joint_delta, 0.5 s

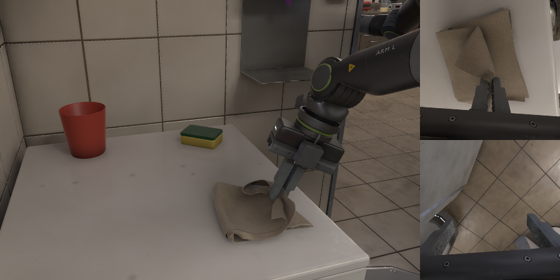R joints 22 56 57 52 -92 -21, 470 -640 24, 0 0 -100, 0 -100 0, 110. L joints -37 83 127 42 -54 -22, 309 493 47, 33 16 -93, -85 -39 -36, 6. Torso joints 752. Camera 156 1046 386, 42 -82 -39, -89 -46 0

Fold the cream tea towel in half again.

R501500499499500499500 L546243567238310538501
